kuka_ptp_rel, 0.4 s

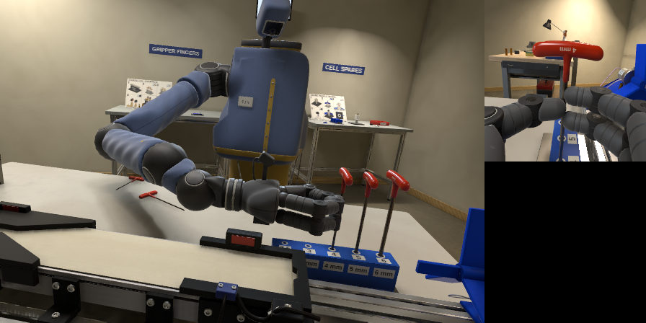R joints 65 19 -67 77 -30 35 147, 875 272 891, -9 100 0, 100 9 0, 0, tips 0 -11 159, 15 8 160, -15 8 160. Torso joints 499. Base. Camera 1396 182 1087, -95 -17 -25, -20 98 8

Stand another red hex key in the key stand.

PTP_REL {A1 -0.14, A2 0.01, A3 -0.04, A4 -0.04, A5 0.02, A6 0.04, A7 -0.17}
